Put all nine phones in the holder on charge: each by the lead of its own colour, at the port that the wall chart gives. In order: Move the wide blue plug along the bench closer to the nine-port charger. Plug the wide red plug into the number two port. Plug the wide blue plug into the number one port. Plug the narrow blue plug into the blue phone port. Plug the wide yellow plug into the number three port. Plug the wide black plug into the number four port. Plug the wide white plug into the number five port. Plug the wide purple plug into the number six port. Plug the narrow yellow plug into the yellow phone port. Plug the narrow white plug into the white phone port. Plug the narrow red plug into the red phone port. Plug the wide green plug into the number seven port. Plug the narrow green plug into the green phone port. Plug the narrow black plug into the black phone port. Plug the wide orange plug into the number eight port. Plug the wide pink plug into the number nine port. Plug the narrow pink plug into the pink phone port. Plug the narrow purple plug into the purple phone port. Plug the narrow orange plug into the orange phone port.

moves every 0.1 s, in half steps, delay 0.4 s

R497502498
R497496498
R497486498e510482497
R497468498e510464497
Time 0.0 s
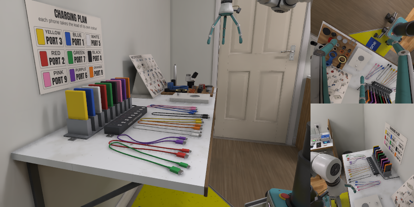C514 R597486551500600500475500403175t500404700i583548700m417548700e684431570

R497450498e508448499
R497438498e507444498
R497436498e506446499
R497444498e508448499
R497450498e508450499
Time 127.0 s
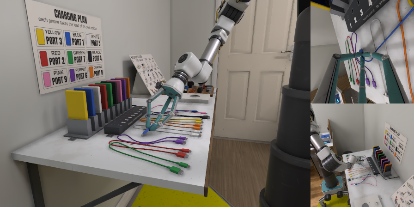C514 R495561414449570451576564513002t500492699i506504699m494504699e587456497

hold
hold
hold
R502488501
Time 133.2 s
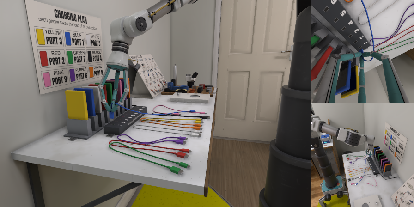C514 R460547421485595472514474404002t500491700i506503700m494502700e542434484

R503506502
hold
hold
R503500500506502499500
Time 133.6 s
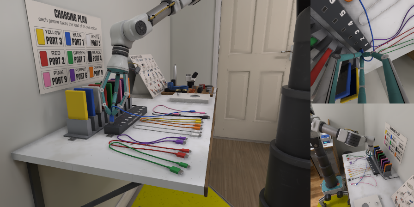C514 R460550421485595473514475404002t500491700i506503700m494502700e541436483

R504498498510504500500t500501500i500501500m501502499
R504498495513506500500m501503499
R504500495513506500500m501504499
R502504497510504500500t500502500m502502499
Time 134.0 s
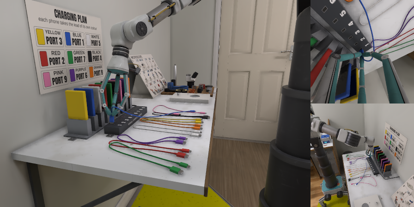C514 R460550421485595473514475404002t500491700i505503700m494502700e541436483

R503506500t500502499m502500499
Rm501498500
R503504502
hold
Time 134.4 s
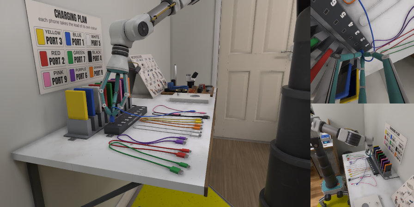C514 R460550421484597480511482402004t500491700i506505700m494506699e540436481

hold
R502500501
R500496503498500499500
R498496506493490492500
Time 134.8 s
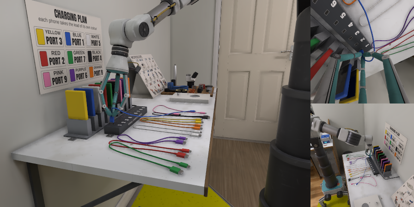C514 R460550421484597482511483402003t500492699i506505700m494506700e539436481

R496496509488482486500t500499501m500497500
R497498508490482487500m500495500
Rm501493500
R503498500497496498500t500501500m502494499
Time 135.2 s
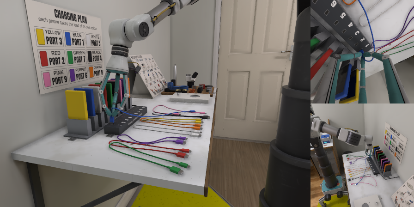C514 R460550421486597481512482402003t500492699i506505700m494506700e539435481

Rt500503499m503496498
Rt500504498i500501500m503500498
hold
hold
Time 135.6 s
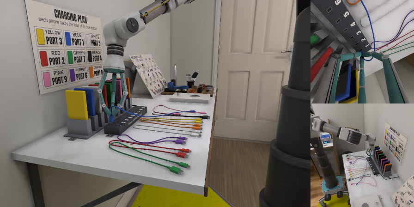C514 R460549422493597475518477404003t500490701i506504700m493501700e537435479

R501500498506486499500
R501500496510474497500e465490466
R499500494515464496500
R499498494516464495500
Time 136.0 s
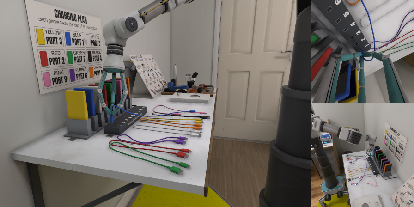C514 R460549422493596475518476405002t500492699i506506700m494502699e537435479

R501498496516464495500
R501498496516464495500
R501500496516462495500
R500500493515464496500
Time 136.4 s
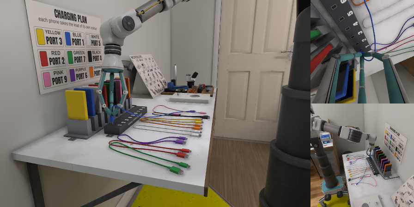C514 R460549421499598481534482408002t500492699i506506700m494502699e532432475

R501500496510474497500
hold
hold
hold
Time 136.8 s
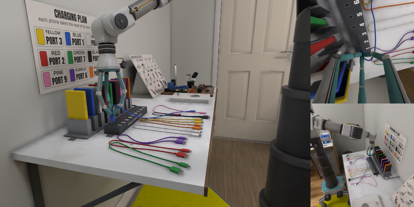C514 R460549421505599491553489416002t500492699i506506700m494502699e527432469

hold
R500502503501502498500
R499504504502502494500
R500506503500502493500
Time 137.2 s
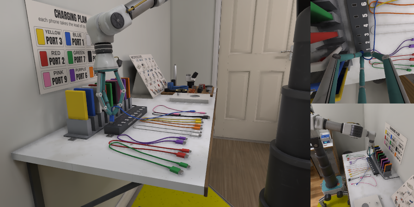C514 R460549421506600493558491419002t500492699i506506700m494502699e526431467

R502506501
R503506502
R503506502
hold
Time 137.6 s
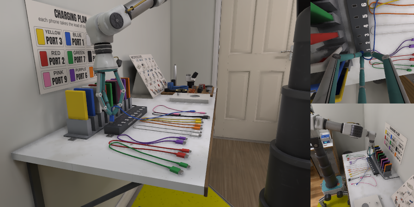C514 R459549421508599494557490419002t500492699i506506700m494502699e525432465

R503506500
hold
Rt500499501m500501501
Rt500498501m500502501
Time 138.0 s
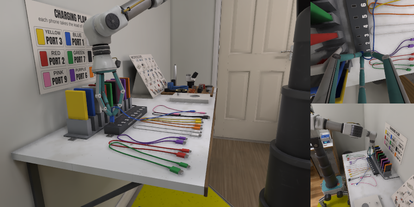C514 R459550421510599493557489419002t500492699i507506700m495502699e525433465

Rt500498502m500503501
Rt500497502m500501500
Rm500499499
R504506501t500497500
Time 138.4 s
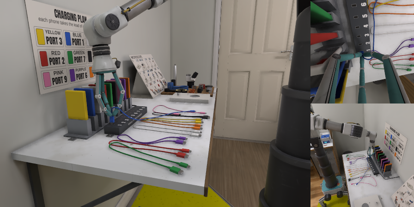C514 R459550421510599493557489419003t500492699i506506700m494503700e525433464

R504508501
R504510501t500499499i500501500
R504508501t500501499
Rt500503499
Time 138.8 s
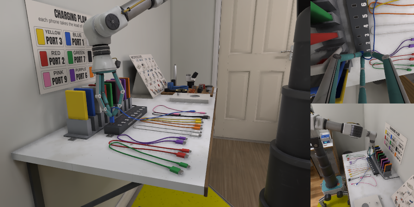C514 R459550421510599493557489419003t500491700i506505700m494504700e525433464

Rt500504499
Rt500503500
Rt500502501i500499500
Rm501499500
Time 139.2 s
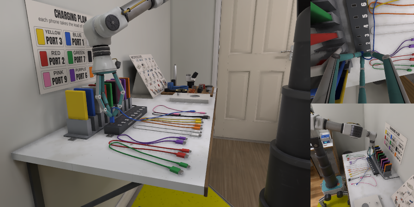C514 R459551421510599493557489419004t500491699i506506699m494504699e525433464

Rt500500502m502498501
Rt500498502i500499500
Rt500497501m503498500
Rt500496500m503498499
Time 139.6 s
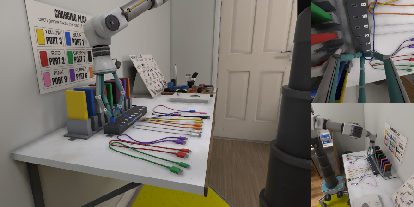C514 R459551421510599493557489418003t500493699i507508700m494504699e525433464

Rt500496499m503499497
Rt500496499m502501497
hold
Rt500503500m498502501
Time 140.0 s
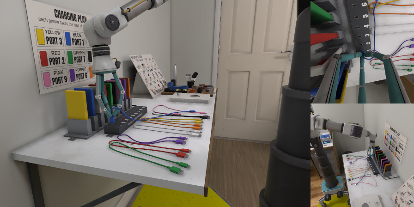C514 R459551421509599494557489418003t500492700i507507700m495502701e525433464

Rt500504501
hold
Rt500503500i495491499m500499500
Rt500503500i493486498
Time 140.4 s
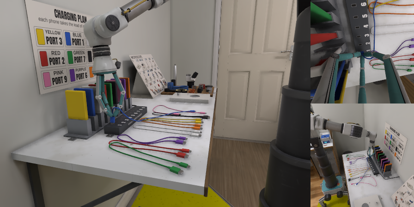C514 R460551421510599493557489419005t500489699i508507700m496503698e525433464

Rt500504499i491482497
Ri490483496
Rt500507496i490485495
Rt500510495i492487494
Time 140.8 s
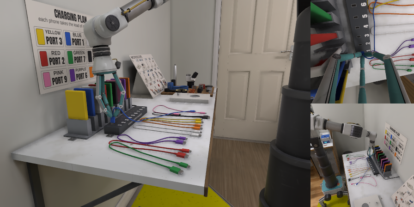C514 R459551421510599493557489419004t500491700i508506700m494503699e525433464

hold
hold
hold
hold
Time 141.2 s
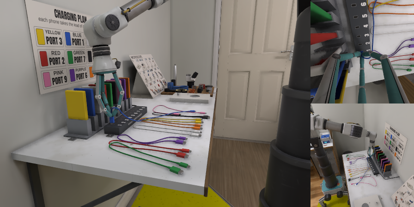C514 R459551421510599493557489419003t500488700i504501700m493503699e525433464

R506506499
hold
R507506498
hold
R508506496
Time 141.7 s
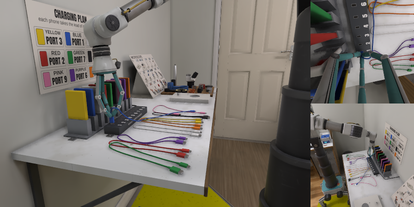C514 R459551421510599493557489419003t500488700i504501699m493503699e525433464

Rt500505500i503503501
Rt500508500i504506502
R508506499t500511499i506507502m501500500
Rt500510499
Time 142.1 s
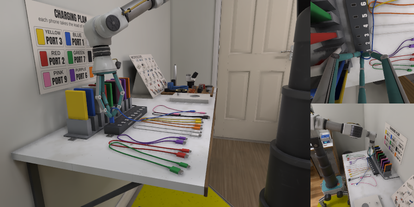C514 R460551421509599494557489418003t500488700i504501699m493503699e525433464

Rt500506499i500499499m504497499
Rt500499500i497496499m505497499
Rt500492500m503497499
Rt500488500i497497499m502498499
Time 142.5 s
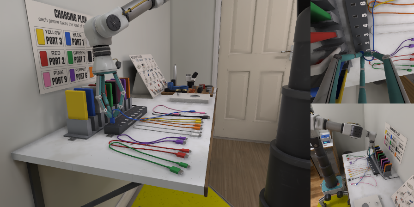C514 R460551421509599494557489419003t500497699i509508701m492505700e525433464

Rt500486501
R503504502t500494501i495498499m503499499
R502504504t500503500i493498498
Rt500507500i491498498m504499499
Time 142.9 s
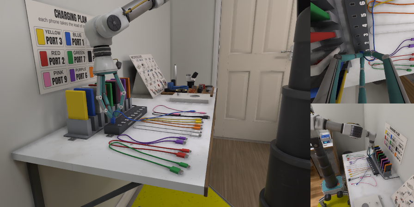C514 R460551420510599493557489419006t500488699i508504700m494503700e525433464

R501504506t500506500i490499497m505499499
R501504506i490499497m506498499
R500504507
hold
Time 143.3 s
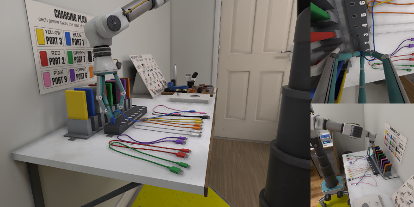C514 R460551420510599493557489419004t500489699i506502700m493504700e525434464

R501504506
hold
hold
hold
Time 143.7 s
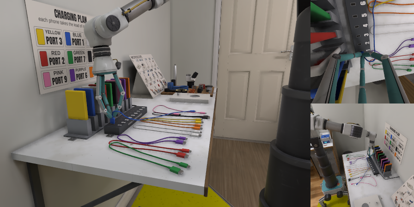C514 R460551421510599493557489419002t500491700i504502699m492506701e525434464

hold
hold
R503506502
R502506504i504502502m501495498
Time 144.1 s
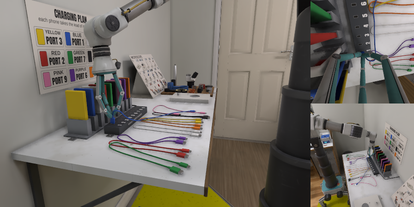C514 R459551421510599493557489419000t500491700i501501698m494506700e525434464

R500506503m502492497
R500506503i506503502m502490496
R500506503i509504503m503490497
R500506503i509505504m504497499
Ri509504504m502503501
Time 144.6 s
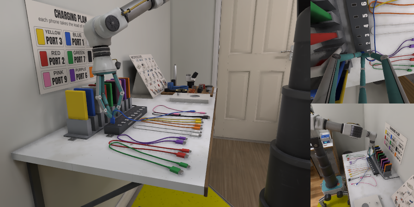C514 R459551421510599493557489419001t500491700i503502698m493504700e525434464

Rt500502499i505502503m501504501
Rt500503499i498499501m500503501
Rt500503499i491495499
Rt500502499i490495498m500501500
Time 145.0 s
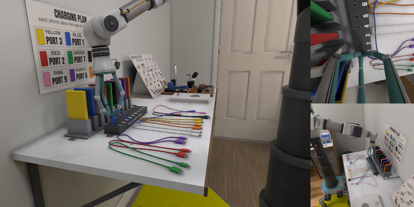C514 R459551422510599493557489419005t500490700i511506701m495500699e525434464

Rt500499500
hold
Ri496498499
R503498500t500499501i496498499
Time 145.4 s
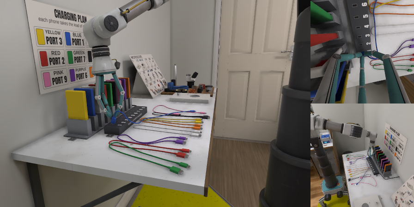C514 R459551422510599493557489419003t500493699i509506702m494503700e525434463

Rt500498501
Rt500499501
Ri496499499
Rt500501499i495499499m501500500
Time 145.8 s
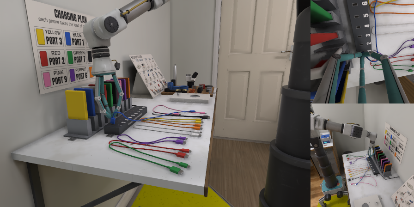C514 R459552422510599493557489419001t500491699i505502701m494503699e525434463

Rt500502499
Ri495498498
hold
hold
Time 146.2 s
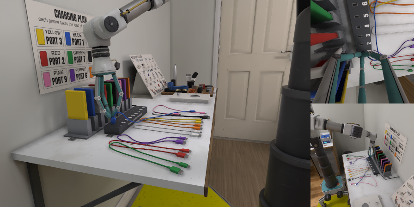C514 R459552422510599493557489419001t500491700i504501701m493503700e525434463

Rt500502499
hold
hold
hold
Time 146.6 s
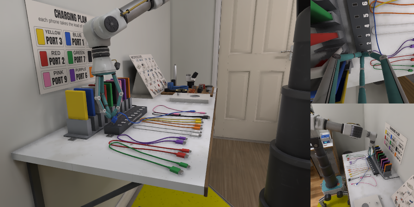C514 R459552421510599493557489419001t500491700i503501701m493503700e525434463

Rt500501500
hold
Rt500500501
hold
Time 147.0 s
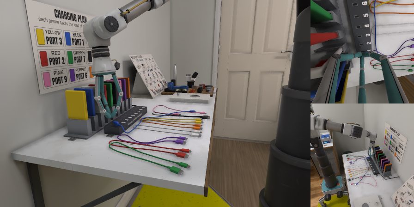C514 R459552421510599493557489419000t500492699i503501701m493503700e525434463

R506494499504492501500
R508486496510478500500t500501499e484484481
R510482493514464501500e479478474
R512484491517458500500
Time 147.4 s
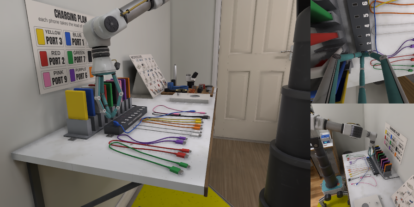C514 R459552422510599493557489419001t500491700i503501701m493503700e525434463

R512492494519456502500
R512496494519456502500
R512500494519456502500
R512502494519456502500
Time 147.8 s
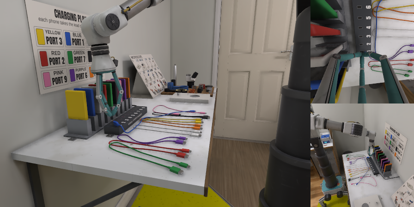C514 R460549421510600502570495429001t500491700i503501701m493503700e522431461

R512504494519456502500
R513504492518456503500
R514504495518456503500
R515504494519456502500e486492472
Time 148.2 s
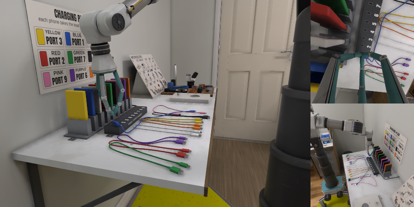C514 R461549421507599515586502449001t500491700i503501701m493503700e520429458

R514504495519456502500
R512506494519456502500e494510481
R514506495519456502500e501522488
R514506495519456502500e503526490
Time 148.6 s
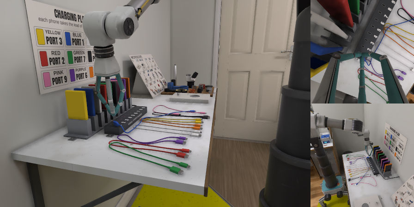C514 R463549420499596528597508477001t500491700i503501701m493503700e518428455

R515506496519456502500e506530495
R514506495518456503500e507526498
R515506496518456503500e507528498
R514506498518456503500e508530499
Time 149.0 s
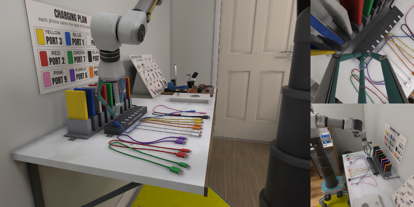C514 R464550420490592537599509505001t500491700i503501701m493503700e518429453

R515506496519456502500e513536502
R515506496519456502500e517536508
R514506498519456502500e518538509
R514506498518456503500e523542512
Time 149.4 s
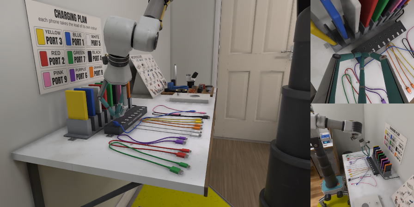C514 R465550419479588542595509528001t500491700i503501701m493503700e520433454

R514508498518456503500e528546516
R514506498518456503500e526540515
R511506498514466501500e520530510
R508504499509480502500
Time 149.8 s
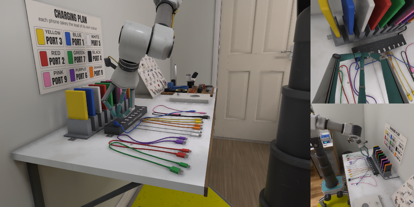C514 R466551419466583544583504556001t500491700i503501701m493503700e523440457

hold
hold
hold
Rt500488500i501501499
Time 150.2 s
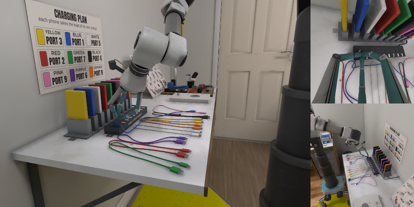C514 R467551418457579544571500570001t500491700i503501701m493503700e527445459

Ri502502499
Rt500487500
Rt500490500
hold
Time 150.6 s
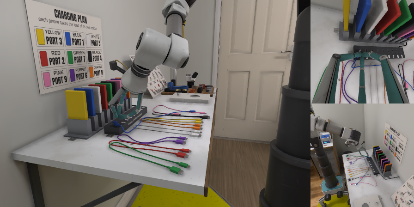C514 R467551418456579544571500571003t500488700i504501700m493503700e527446459

hold
hold
hold
hold
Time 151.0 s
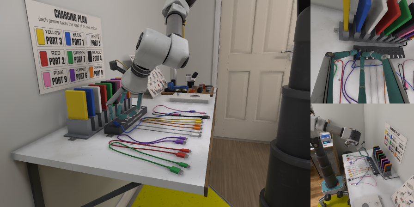C514 R467551418456579544571500570015t500471700i506503700m494503700e527446459

R502512501
R502524501500502500500
R502530501
R500528500
R501522498
R501518498
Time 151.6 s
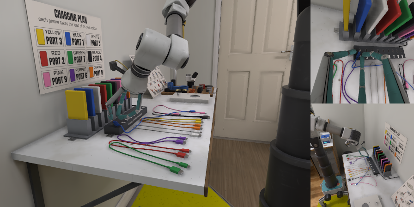C514 R467553418457579544571500570015t500471700i506503700m494503700e527447459

hold
R502506501
hold
hold
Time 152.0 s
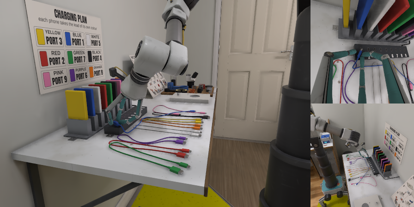C514 R467557418457579544572500570015t500471700i506503700m494503700e528449457

hold
Rt500513500
Rt500514500
Rt500512500
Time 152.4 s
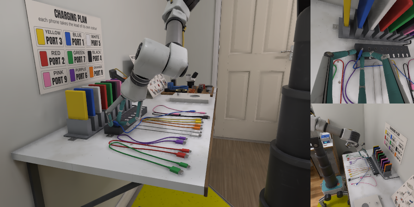C514 R466557418457579544572500570015t500471700i506503700m494503700e528449456

hold
Rt500505499
Rt500507498m502498499
Rt500508498i499499499m502497499
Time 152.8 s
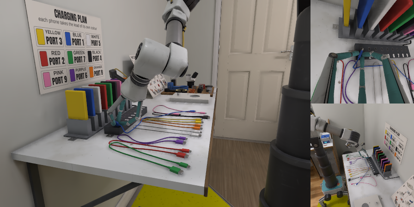C514 R466557418457579544572500570007t500485700i506503700m494504700e528449456

Rm502496499
Rt500507498i499496498m503494498
Rt500506498i499495498m503493498
hold
